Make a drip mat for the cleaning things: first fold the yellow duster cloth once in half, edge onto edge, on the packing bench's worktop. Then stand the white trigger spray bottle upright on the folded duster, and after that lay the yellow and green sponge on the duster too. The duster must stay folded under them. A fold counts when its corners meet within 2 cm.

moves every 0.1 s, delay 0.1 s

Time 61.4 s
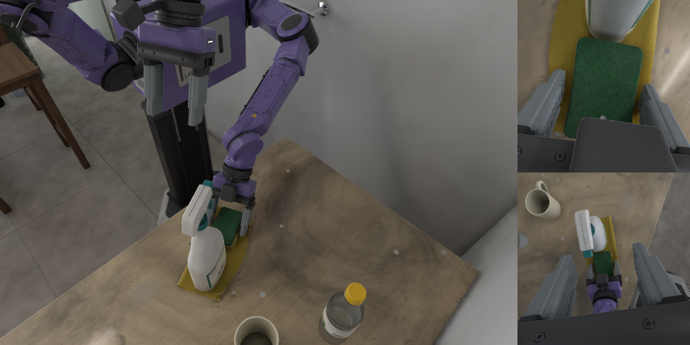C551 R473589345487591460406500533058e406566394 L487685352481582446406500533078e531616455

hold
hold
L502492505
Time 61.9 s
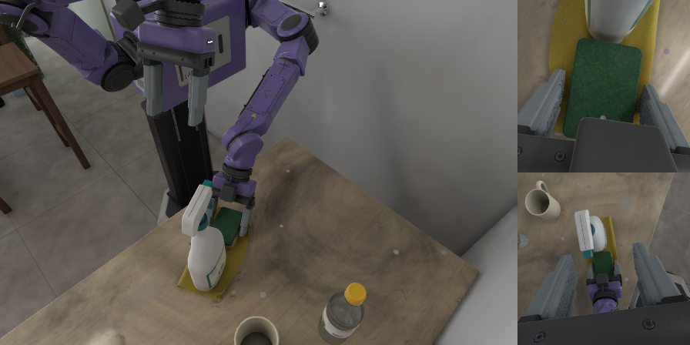C551 R473589345487591460406500533058e406566394 L487685352481582446406500533078e531615455

L508468524500500500506e520472518
L509462531e523468524
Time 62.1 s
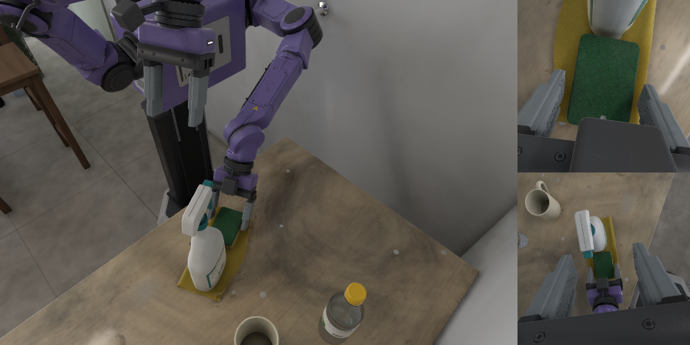C551 R473589345487591460406500533058e406566394 L488680355481582446406500533078e534611457

L508460537500500500507e524466529
L508459541
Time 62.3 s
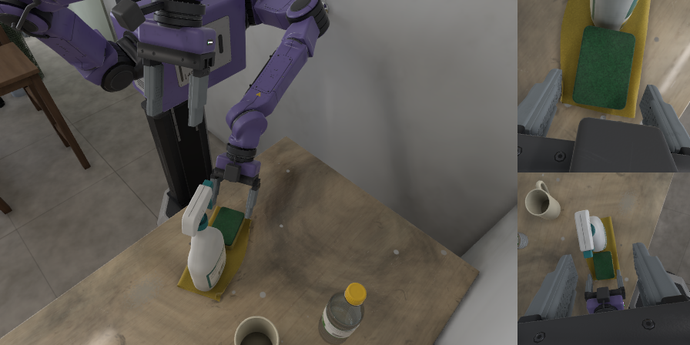C551 R473589345487591460406500533058e406566394 L489673361481582446406500533084e538605461

L508460541501500500503
L507465537
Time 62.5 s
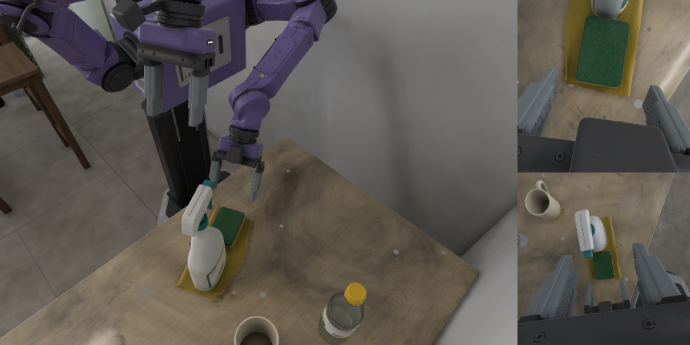C551 R473589345487591460406500533058e406566394 L491666368482582445406501533091e542598468

L505472530
L503484518
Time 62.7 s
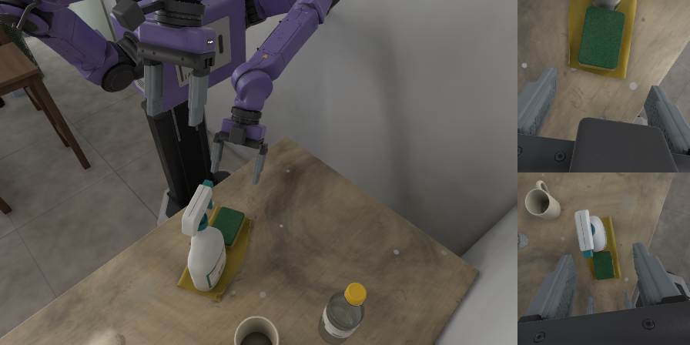C551 R473589345487591460406500533058e406566394 L492660374481582445406501533094e546592474

hold
L500499501
